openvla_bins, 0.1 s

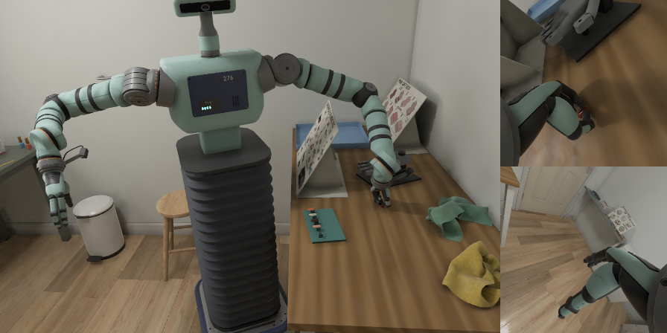R -484 124 904, 8 90 42, 27 39 -88, 81, tips 13 -10 103, 18 89 104, 3 90 105. L 469 144 1198, 32 93 19, 21 12 -97, 0, tips 15 -30 90, 16 -44 91, 5 -38 54. Base. Camera 676, -8 -90 -42

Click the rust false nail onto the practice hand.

128 128 128 128 128 128 255 128 128 128 128 128 128 128 128 128 128 128 128 128 128 128 3 128 130 128 128 126 128 128 128 128 128 128 128
